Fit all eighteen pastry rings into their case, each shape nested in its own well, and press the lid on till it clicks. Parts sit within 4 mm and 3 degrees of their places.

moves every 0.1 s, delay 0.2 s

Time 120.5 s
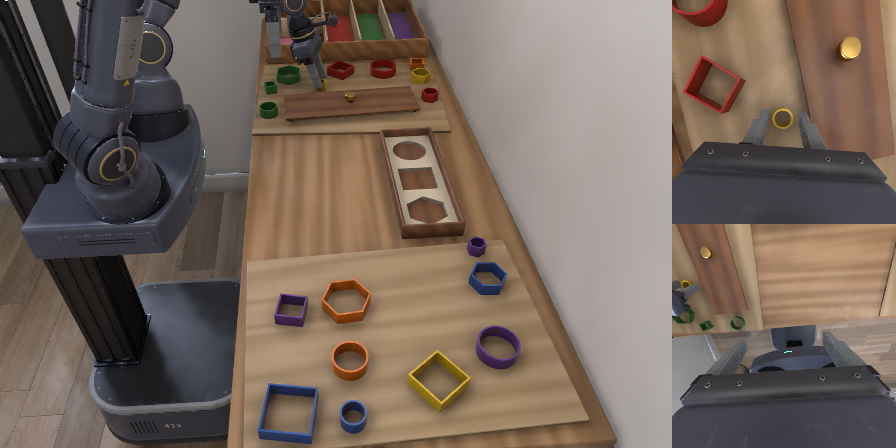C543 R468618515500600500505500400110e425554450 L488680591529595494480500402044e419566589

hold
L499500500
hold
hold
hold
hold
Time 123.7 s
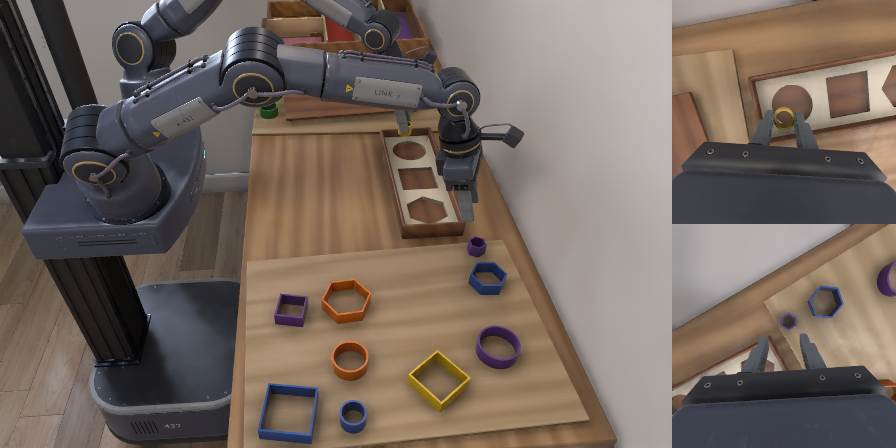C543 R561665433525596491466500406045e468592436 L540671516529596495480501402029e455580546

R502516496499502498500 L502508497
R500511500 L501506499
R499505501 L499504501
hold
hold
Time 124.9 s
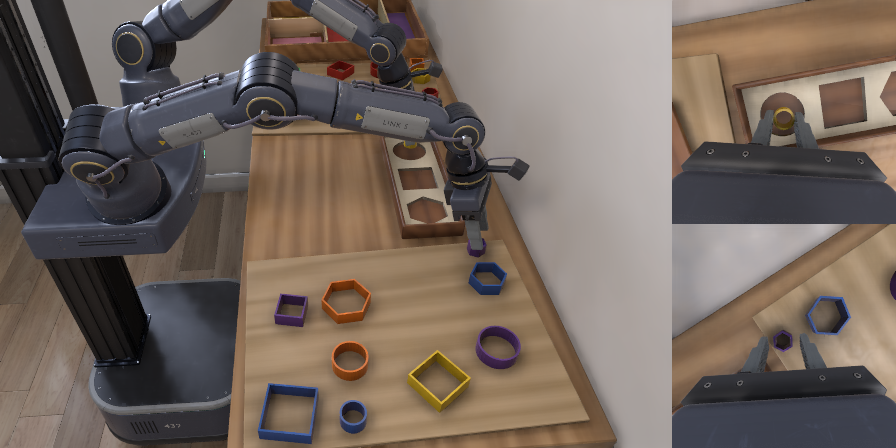C543 R565676429528595488462500407045e472601435 L542675512529595494480500402029e459585542

hold
L499500500
R499501501 L498502500
R499503501501501500500 L498503501500499500500
R499504501501502500500 L498504501
R499504500500502500500 L498505500
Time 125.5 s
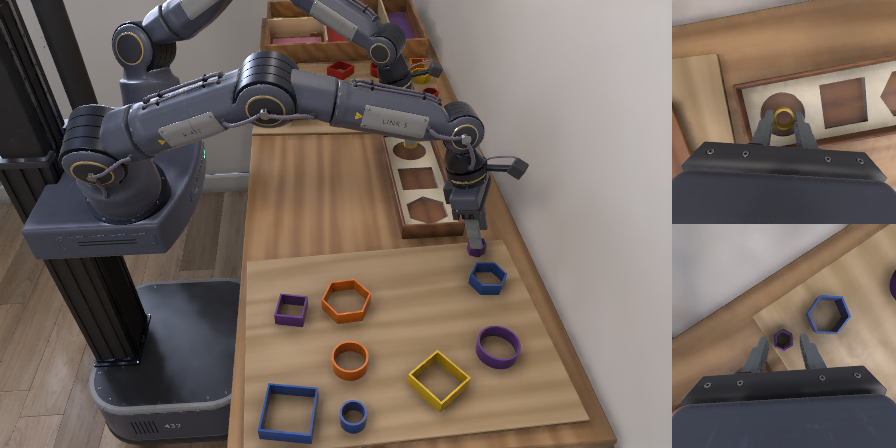C543 R565676430528595488462500407045e472601435 L542676512529595494480500402029e459585542

R499505500 L498505501
R499505501 L499504501
R498505501 L499504501
R498505501 L499505500
R499505500500501499500 L499505501
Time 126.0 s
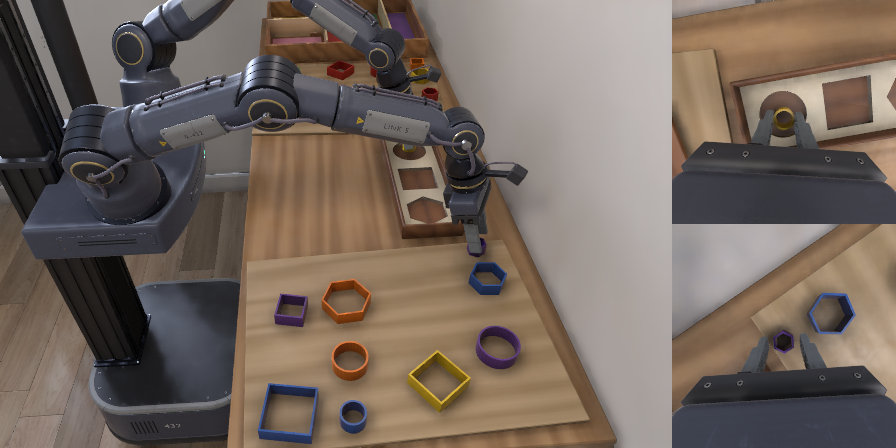C543 R565679430527596488460500408045e473603436 L541678512529596495481500402029e459586542

R499505500500501500479 L499504501500500500515
R498503500 L499503501500500500508
R498501501 L499502500
hold
hold
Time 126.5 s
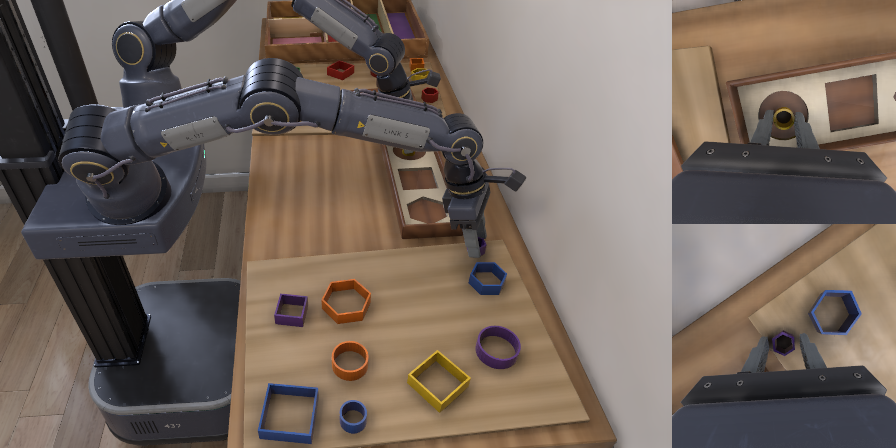C543 R565682430527596488460500408041e473604436 L541681512529596495481500402037e460587542

hold
hold
hold
R499491500 L498487501
R498482501 L499475503
R497475504 L503469514499501498500
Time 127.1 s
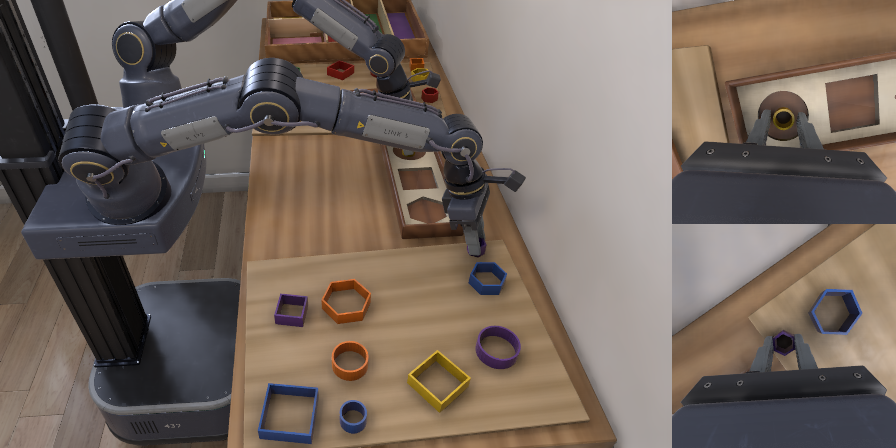C543 R565682430527596488460500408030e473604436 L541681512529596495481500402037e460588542

R494474508 L507473528499501497516
R489476515 L511482544499502497500
R482481523500501500500 L514491551499502497500
R479488529 L516498556499502496500
R478495530500501500500 L517500553499502496500
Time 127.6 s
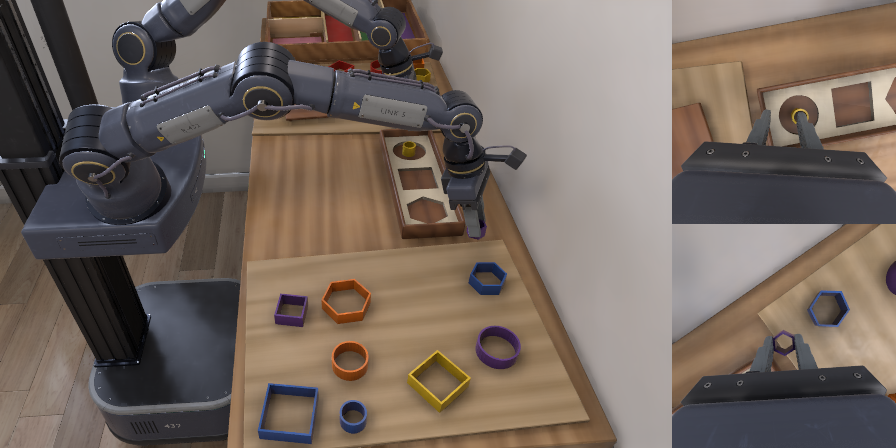C543 R563671433527595488460500409030e470597437 L544669522532595493479500402044e457582549

R477500529 L518500551499502496500
R477502529500502500500 L517501550499502496500
R478504527 L516501551499502496500
R480506526 L516501551499502496500
R484508521501501501500 L516504549499502496500
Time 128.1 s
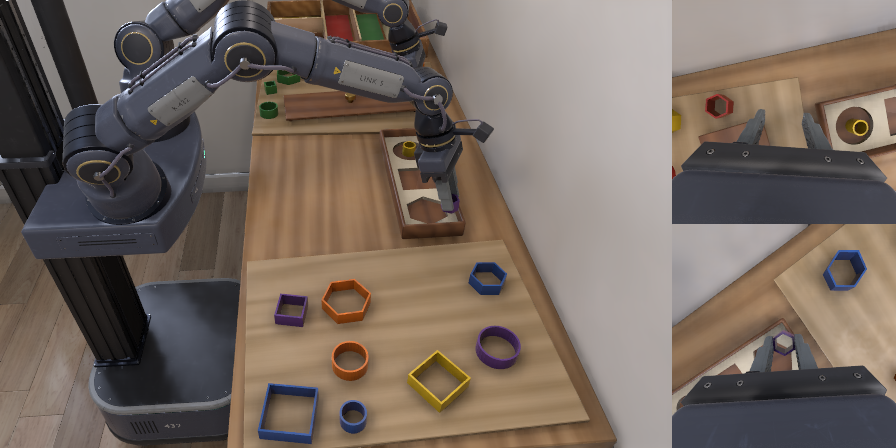C543 R552669448527595487458500409030e463584443 L554669550538592490475500403053e458588565

R488509515 L513507543500502496500
R492509509e502503503 L509510532500501496500
R496508505e503504501 L505510520
R498507502e504505501 L502509509
R499506500e504505501 L501507503500500499500
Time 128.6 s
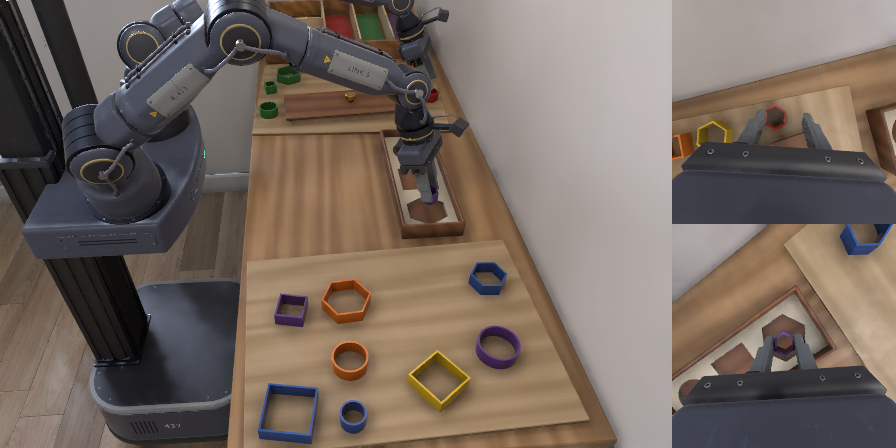C543 R545673458526596488456500410030e461581448 L562672574543589488472500404053e460600576

R499503499e503504500 L500504500
Re502503500
R499500500
hold
hold
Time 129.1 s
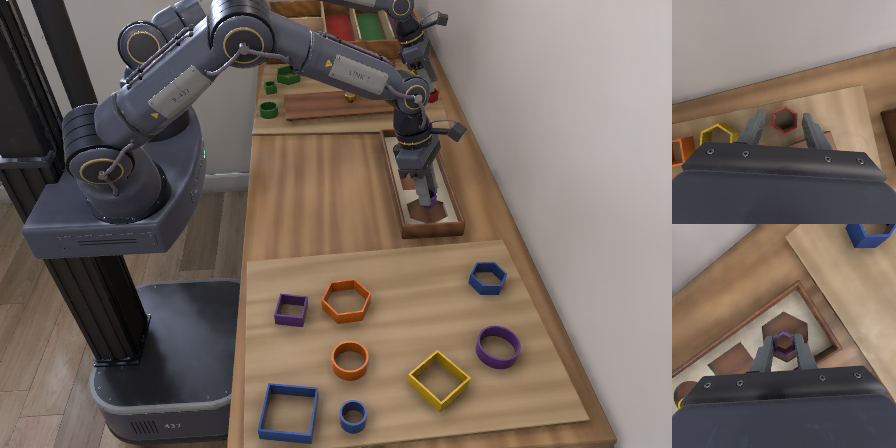C543 R545676459526596488456500410030e462582448 L563676576544589487472500404053e461603578

hold
R499499499
R499499498
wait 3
R499500500 L498500500
R498502500500501499500 L498502499
R498504500 L498504499500499500500
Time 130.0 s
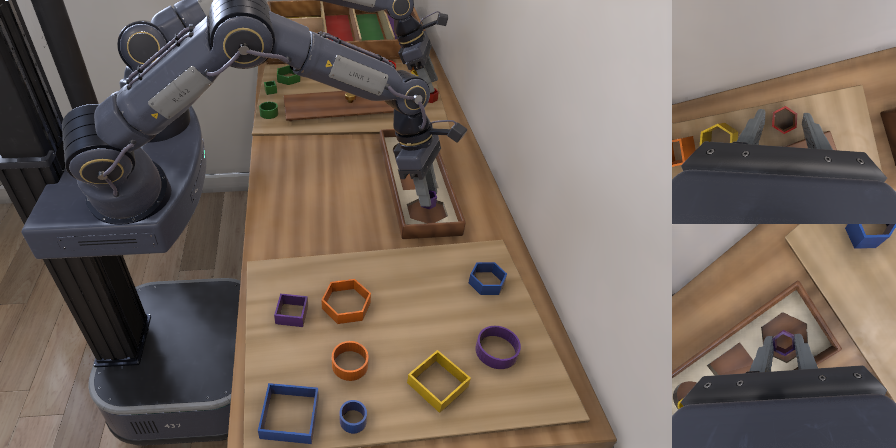C543 R545676459526596488456501410030e462582448 L563676576544589487472500404053e461603578

R498504500 L498505499
R498505500 L498504499500499500500
R498505500 L498504499
R499505500 L498504499
R499505499 L498505499
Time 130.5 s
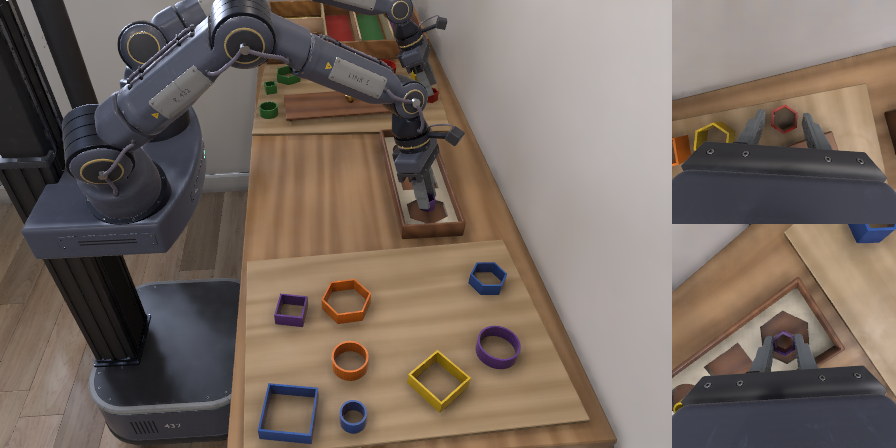C543 R545678459527596488456501410030e462583449 L563678576544589488473500404053e461603578

R499506499 L498505500
R498505499499500500514 L498504499500499500480
R499503500499500500507 L499502499
R499500500500500500500 L499500499500500500500
hold
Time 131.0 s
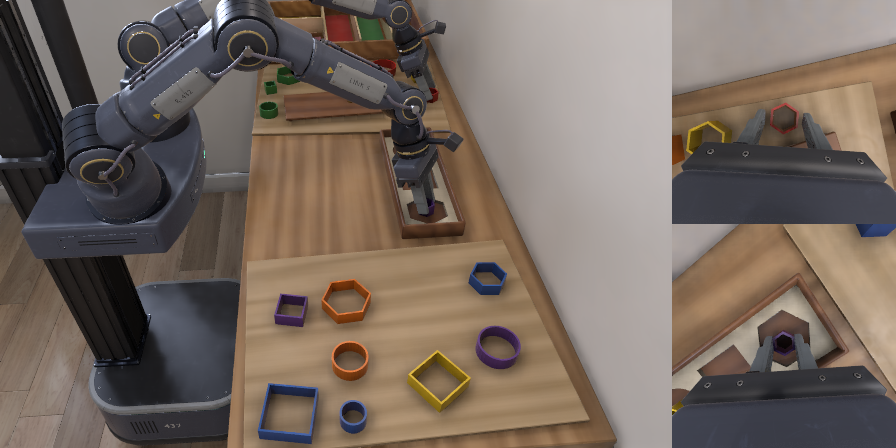C543 R544681459527595487455500410030e463584450 L562681576544589488474500403053e461604578

hold
L499499499
hold
hold
hold
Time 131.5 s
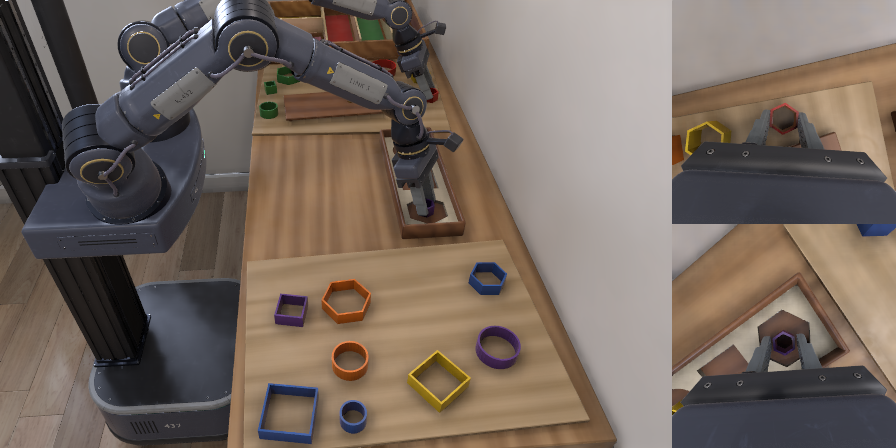C543 R545681459527595487455500410037e464584450 L562681576544589488474500403038e461604578

R499488500 L498487499
R498475498 L498474496
R494467486 L496465485e495484496
R488469472500502500517 L494468471500501500500e495481491
R484481459500503500500 L493479459500502500500
R482491451500503500500 L493490452500503500500
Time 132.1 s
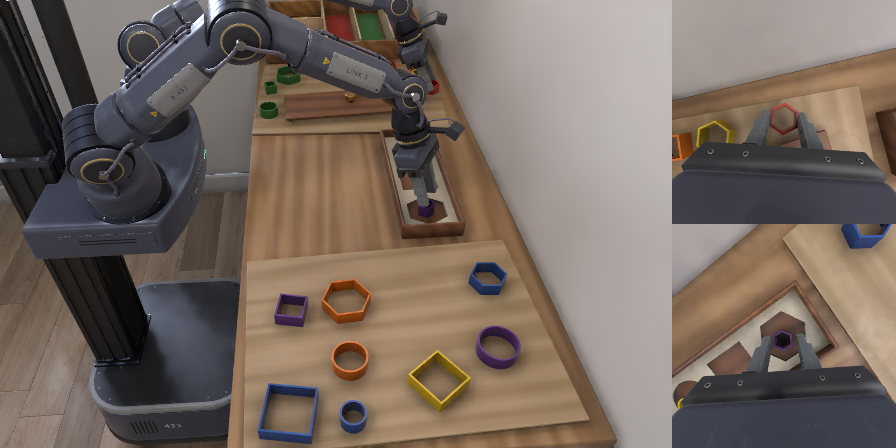C543 R544673457527595487455500410037e460580448 L562673574545589488474500403038e460599577

R482499447500503500500 L492499449500503500500
R483500449500503500500 L491501449500503500500
R482499449500504500500 L491500448
R482498448500504500500 L490499447500502500500
R480499448500503500500 L490499447500503500500
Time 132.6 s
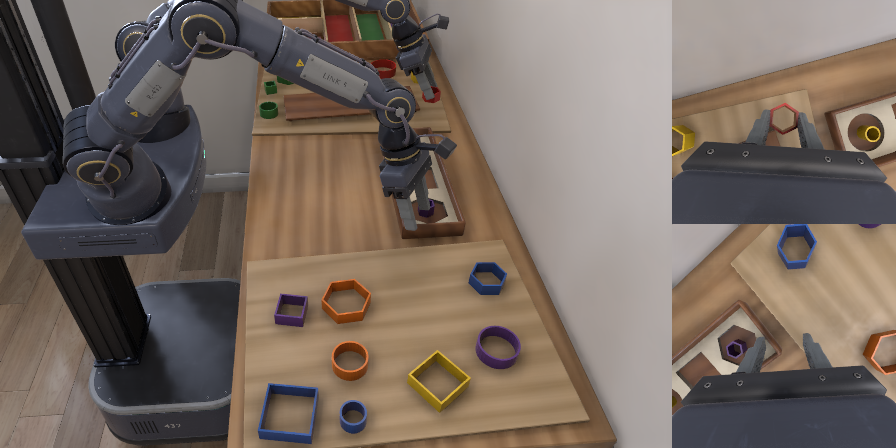C543 R535669433526595486451500413054e452572435 L558668550544589486470500405038e458590568

R479500449500503500500 L491500447500503500500
R480500450500503500500 L491501448500503500500
R482500451499504500500 L492500449
R482500452499504500500 L492499452499502500500
R482499451500503500500 L492499451499503500500
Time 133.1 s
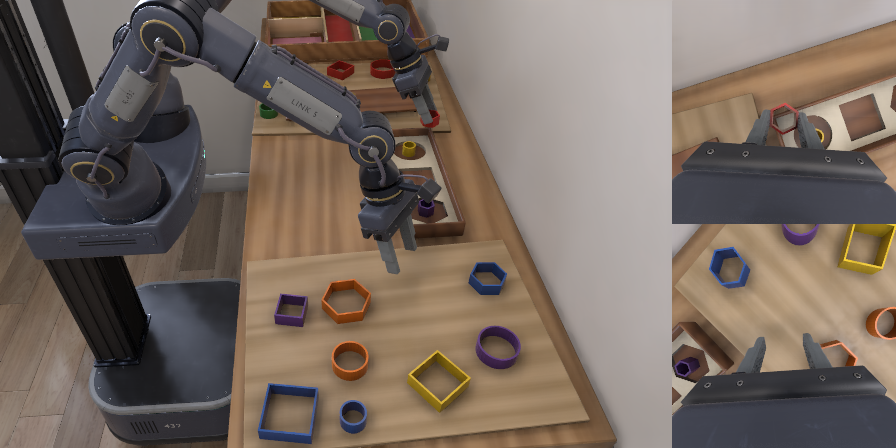C543 R525668406526595484446501416054e445569422 L554668522543589484465500406038e459587554

R482498449500503500500 L491499450500503500500
R483499449500503500500 L491500449500503500500
R483500448499503500500 L491499450
R482500449500504500500 L492500451500502500500
R482500449500504500500 L492500450500503499500
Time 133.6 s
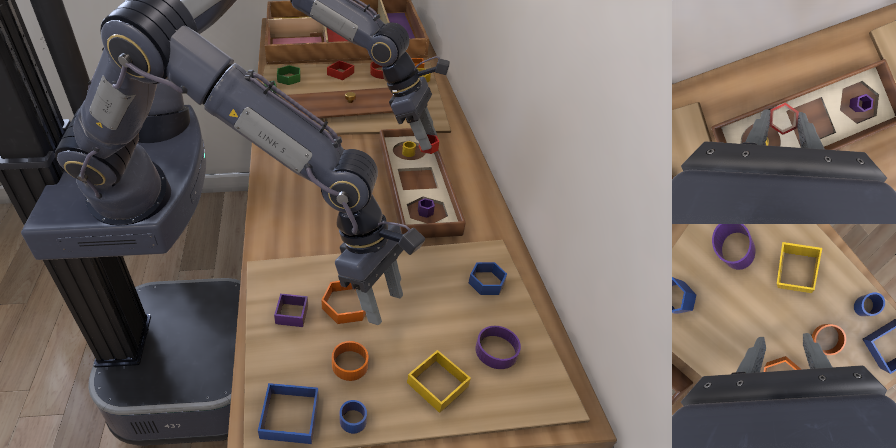C543 R516669380524595483441500419054e440570412 L550669496542589482461500408038e460587539

R482500447500503500500 L493501449500503499500
R483503451499503500500 L492502452500502500500
R483506456499503500500 L491505456499502500500
R487510470500502500500 L493507469
R491511482 L496508481
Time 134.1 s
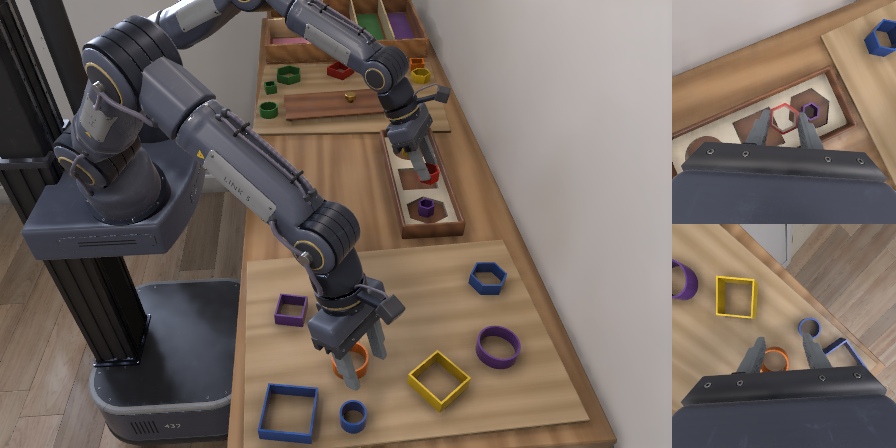C543 R507670353523595481436500423054e436574401 L546669469542589481458500409038e459593522

R495510493499501500500 L498508492500501500500
R498507499 L499507498
R499503501
L499500501
hold
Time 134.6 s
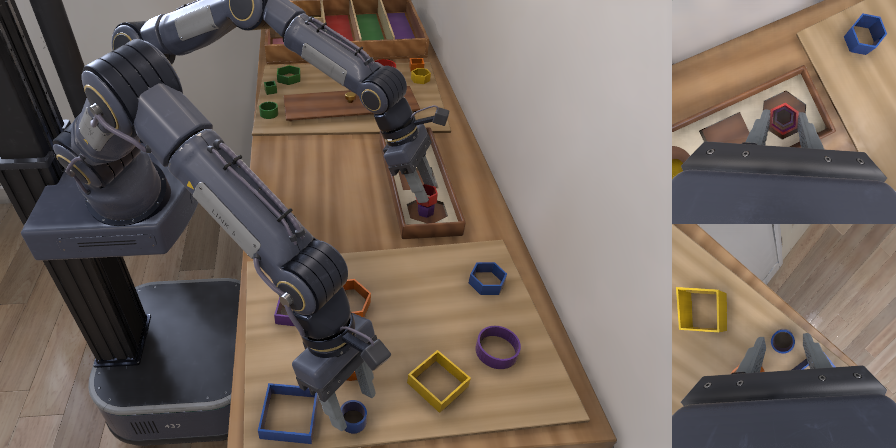C543 R504675343522595480434500425054e437578396 L544674459541589480456500410038e459598516

hold
R499499501
hold
R499499502
L499499502
R499498502
hold
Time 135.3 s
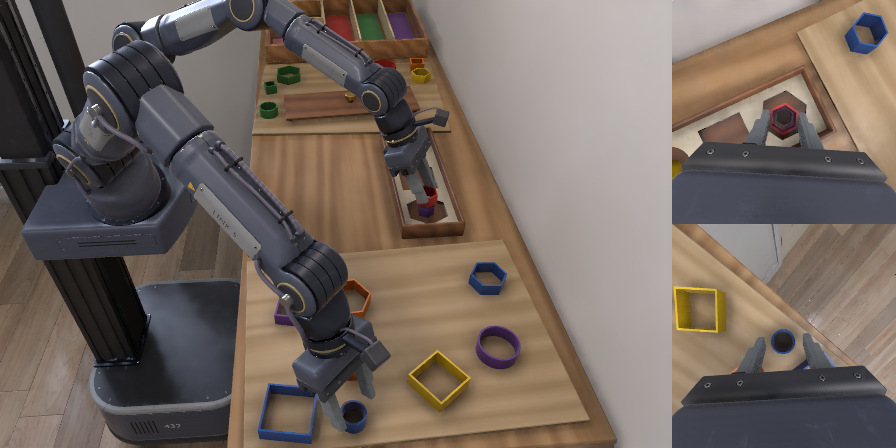C543 R504676344522595480434500425054e437579396 L544674459541589480456500410038e459598516

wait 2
R499500501 L499499500
R499501501 L499500499
R499502502 L499501499
R499503502 L499503499
R499503502500500499500 L499503500
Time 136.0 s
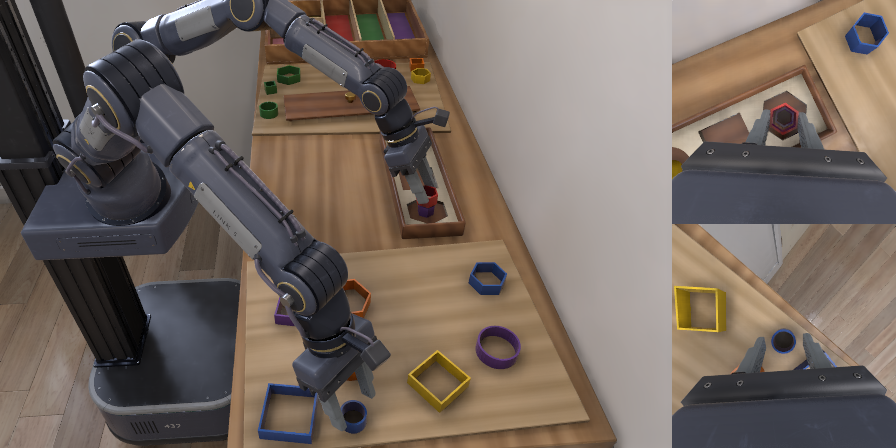C543 R504676344522595480434500425054e437579396 L544674459541589480456500410038e459598516

R498503502 L499503501
R498503502 L499503501
R499503502 L499505500
R500503501 L499505500
R500502500 L499505500
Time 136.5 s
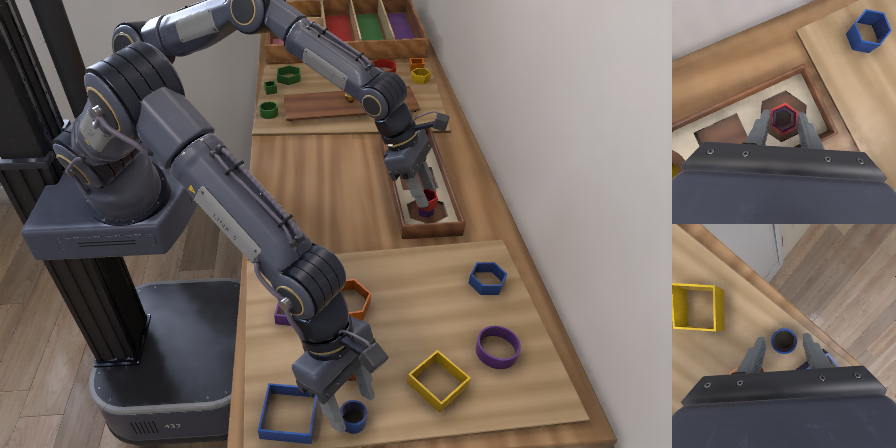C543 R503678344523595480434500425054e437579396 L544676459541589480456500410038e460599515

R499502500 L499504501
R499502501 L500505500
R498503502 L500505500
R499503501500500500479 L499505500500500500515
R499502501 L499503501500500500508
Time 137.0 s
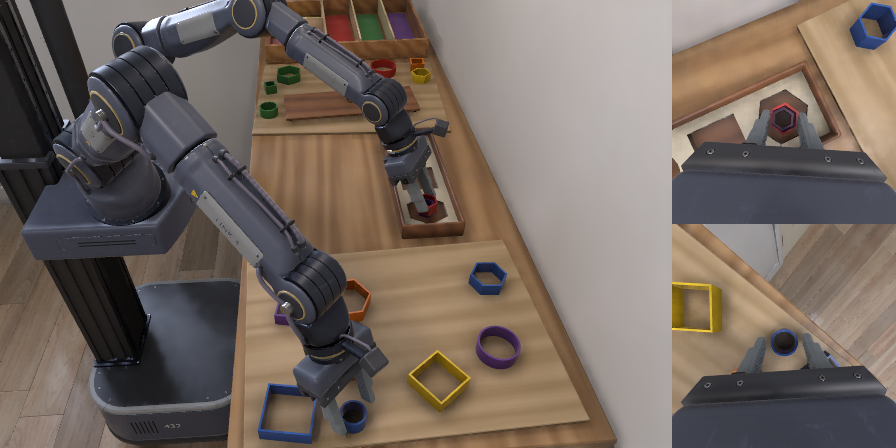C543 R504680344523595480434500425054e438580396 L545679458541589480456500410038e460601514

R499501501 L499501501
L499500501
hold
hold
hold
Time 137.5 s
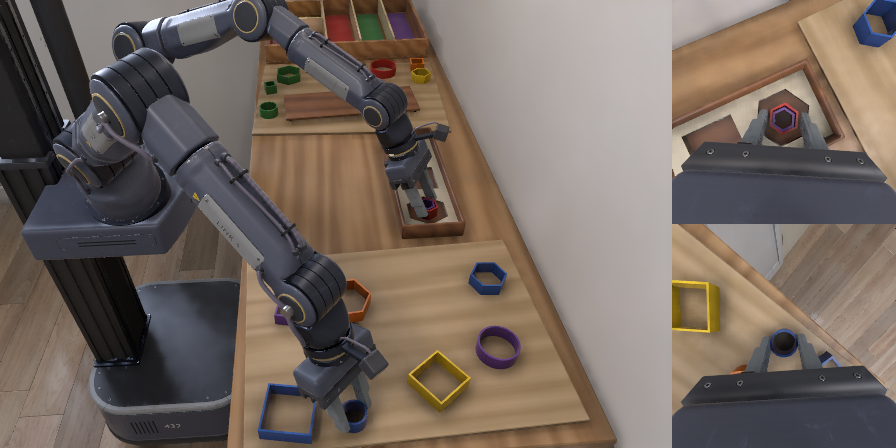C543 R504682344523595480434500425038e439581395 L545681458541589480456500410046e461603514

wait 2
R499487501e495496499 L499489501
R499475504 L500478504
R501466515500498500500 L501469513500498499500
R504469531500495500500 L501471524500496500516
R508479543500493500500 L503480535500492500500
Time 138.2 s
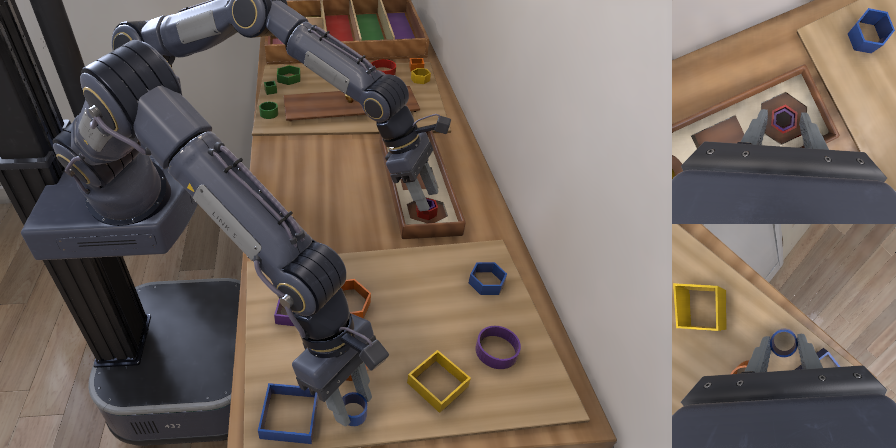C543 R504676345523595480434500425038e436578396 L545676459541589480456500410046e460600515

R510490550500491500500 L504490544500490500500
R513496554500490500500 L504496548500488499500
R513498555500490500500 L503498549500488499500
R513499557501490500500 L502500549500488500500
R512501557501490500500 L502501550500488500500
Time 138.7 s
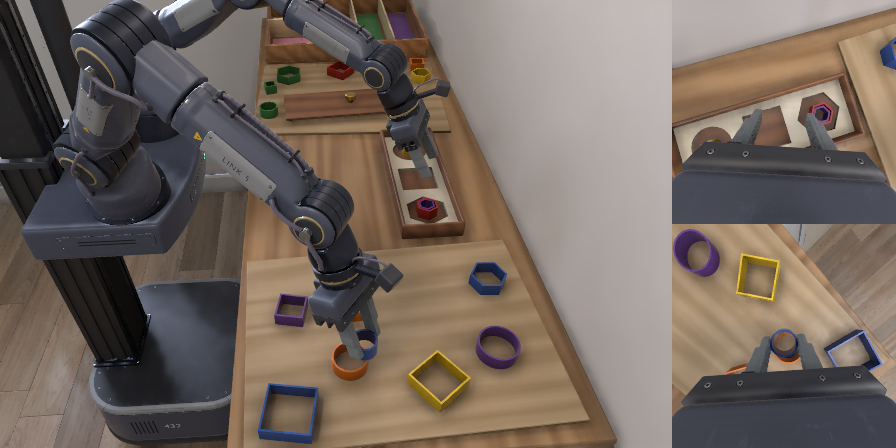C543 R509668369526595483446500416038e434570405 L547669479545588487471500404062e458590523

R510501556500490500500 L502500551500488500500
R509502555500490500500 L502498551500488499500e498492520
R509500554500491500500 L503497550500488499500
R510498554500491500500 L504498548500489500500
R510498554500490499500 L503498548500489500500
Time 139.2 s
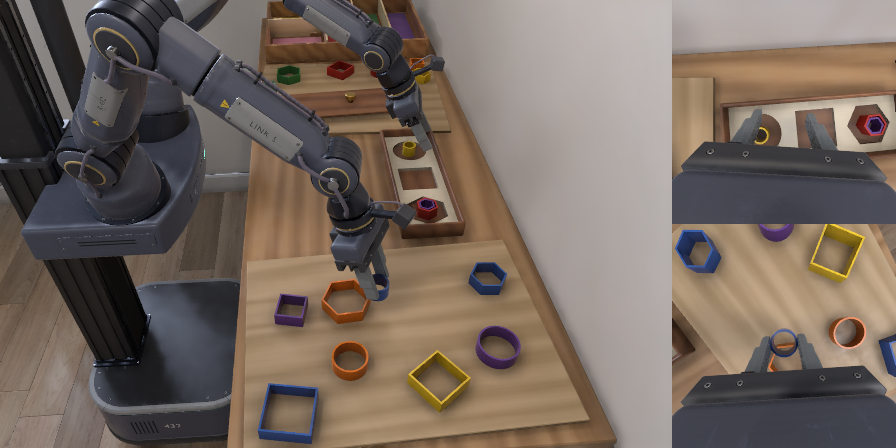C543 R515669397528595489462500408038e436566413 L549669505547588496492500400062e456583533

R510500554501490500500 L503499549500488500500
R510499556500490500500 L503500549500488499500
R510498555500491500500 L504502548500488499500
R511497556500490499500 L503500549501488499500
R512497555500490499500 L503497550501488500500
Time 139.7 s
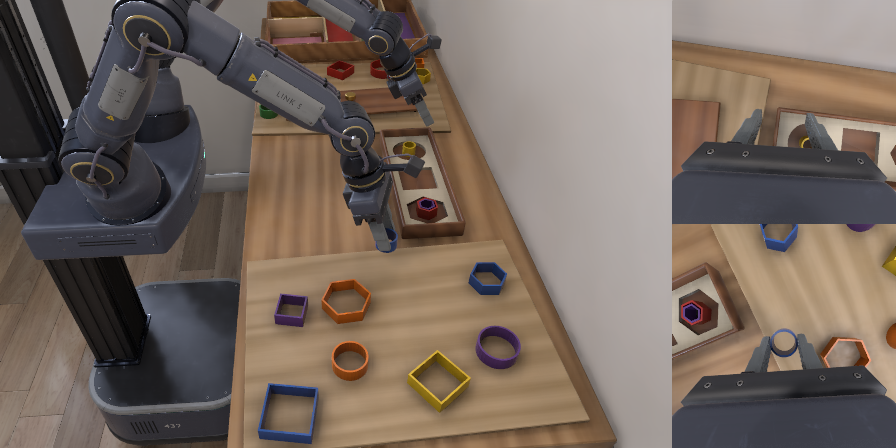C543 R521669425529595493478500402038e441566422 L552669529547588506513500401062e456581541

R512498555500490500500 L503497549500488500500
R511500555500491500500 L504498548500488499500
R511500556501491500500 L505499547500488499500
R510499556500490500500e517511521 L505498547500489499500
R509499555500490500500 L504499547500489500500
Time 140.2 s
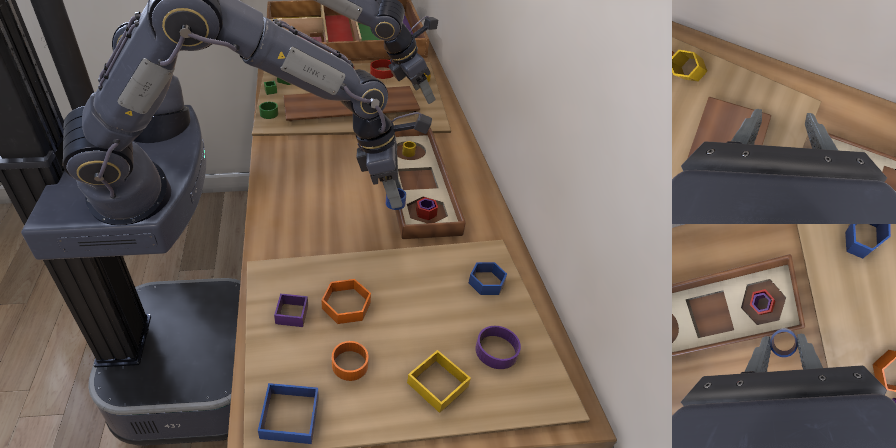C543 R528669454530595498495500400038e447568433 L555668555546587517534500406062e457582548

R509499554500491499500 L504499545501488500500
R511499555501490499500 L503499546501488500500
R513499555500490500500 L502499547501488499500
R513499552500491500500 L503500547500489499500
R512499552500491499500 L504501547500489499500
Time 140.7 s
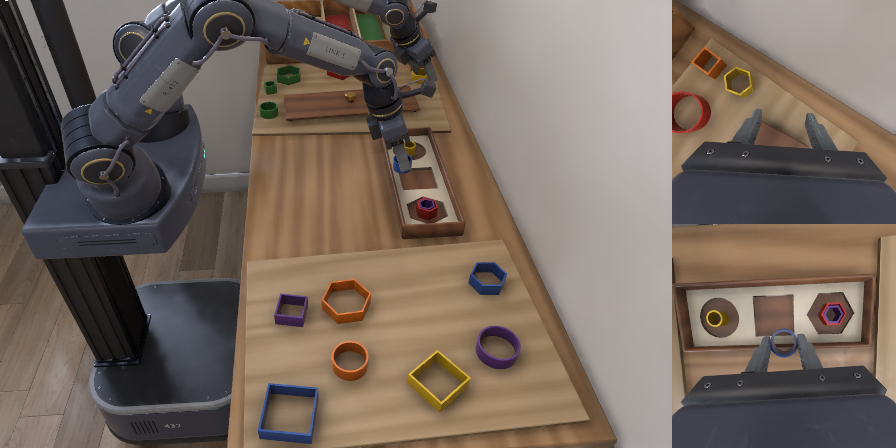C543 R534668483530595504513500401038e455574446 L557668579541587526553500415062e460588555

R512502551501491499500 L503505545500489500500
R510506549501491500500 L502508537501491500500
R507509536500493500500 L500510525501493499500
R503510522500495499500 L499511514501495499500
R500509509501497499500 L498509505
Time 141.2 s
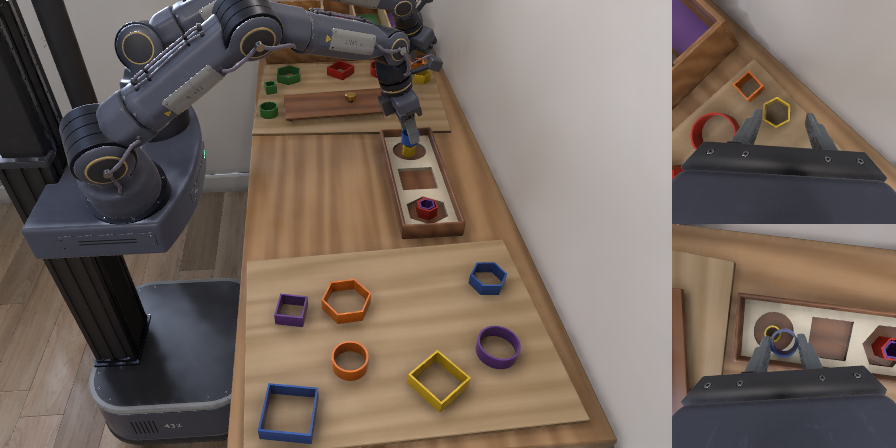C543 R541670509529595509528500404038e463585460 L560671601536587534568500426062e464598563

R499508503 L499507501500499500500
hold
R499501499 L499500499
hold
hold
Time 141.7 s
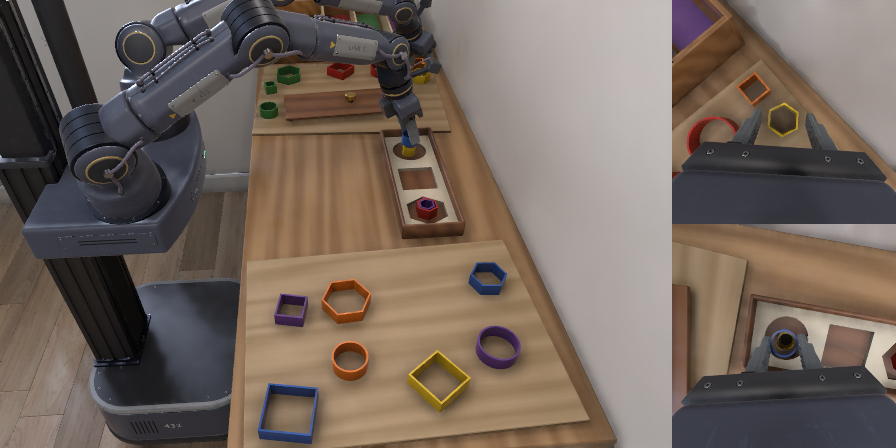C543 R542674513529595510532501405038e465590464 L560675604535587535570500429062e465602565

hold
hold
R499499498 L499499498
L498499497
R499499498
L499498498
L499498499
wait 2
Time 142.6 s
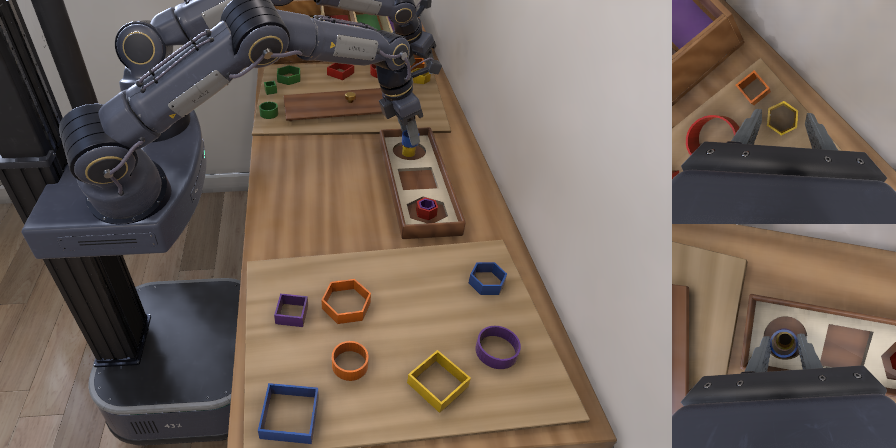C543 R542674513529595510532501405038e465590464 L559675603536587535570500429062e465602564

R498500498499500500500 L499500499
R498501498 L498502499
R498502499 L498504500
R498503499 L498504500
R498503499 L498503500
R499503498 L498503500
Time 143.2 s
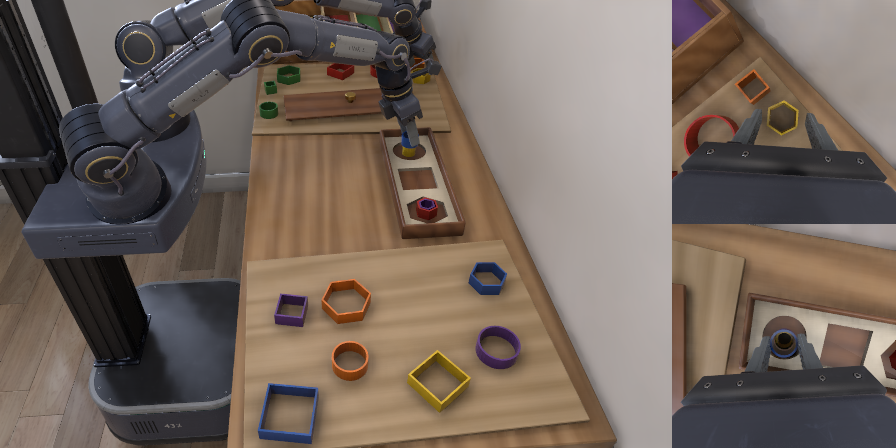C543 R541675513529595509532500405038e465590464 L559676603536587535570500429062e465602564

R499504498 L498503500
R500505498 L499504499
R500505499 L499504499
R500505499 L498503499
R499505499 L498502499
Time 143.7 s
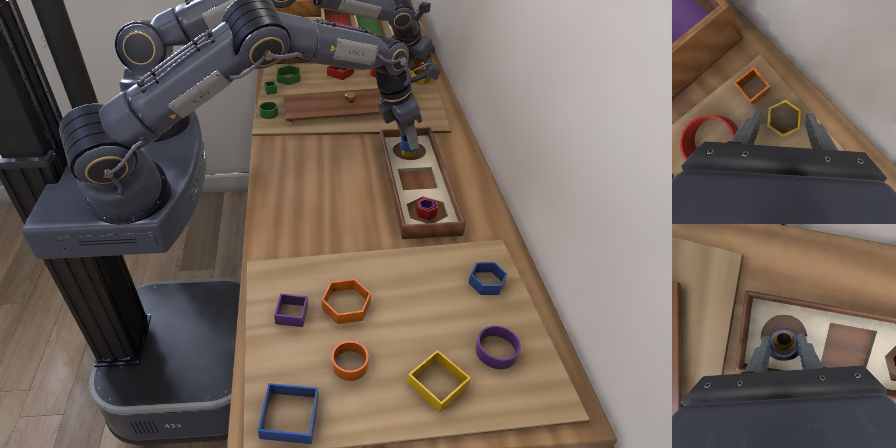C543 R541678512529595509532500405038e465591464 L559679604536587535570500429062e466603565

R499505499 L499502499
R499505499500499500514 L499503499500500500480
R499504500500499500508 L498502499
L498500499
R499500499
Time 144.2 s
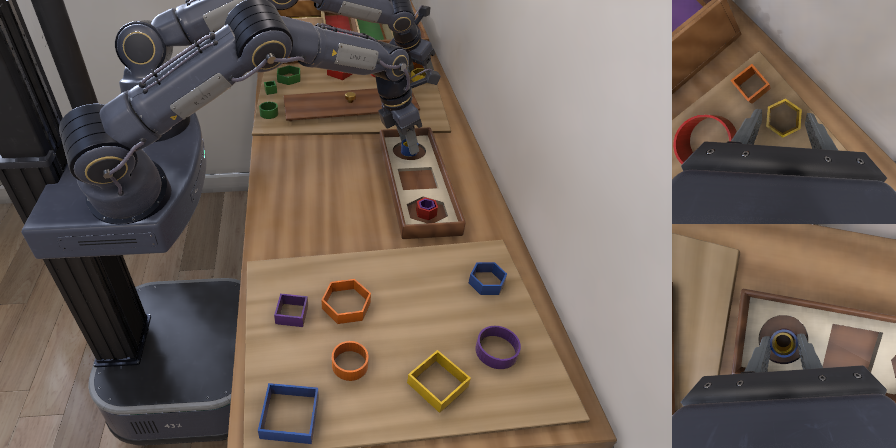C543 R542681512529595509532500405038e466592465 L559681604535587535570500429062e466604565

hold
hold
hold
L499499499501500500495
hold
L499499499500500500500
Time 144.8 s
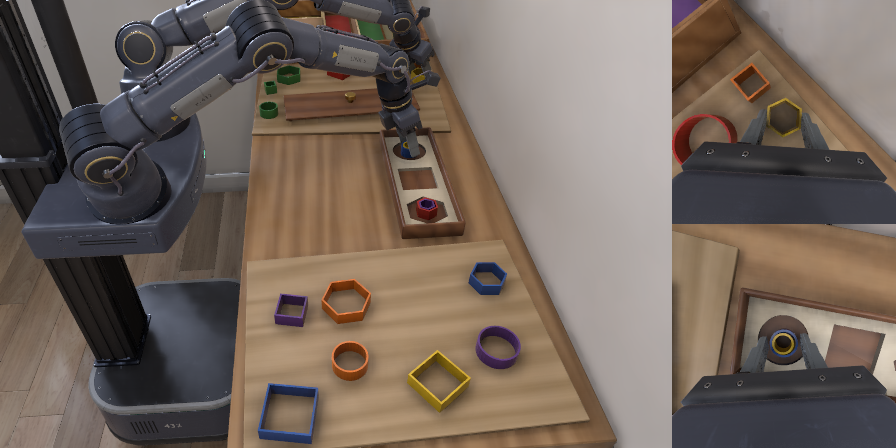C543 R542681512529595510533500405046e466593465 L559681604535587535570500429047e466604565

hold
hold
R498490499 L497487498
R499481497 L497474495
R500473490500501500500 L497466481500504500500
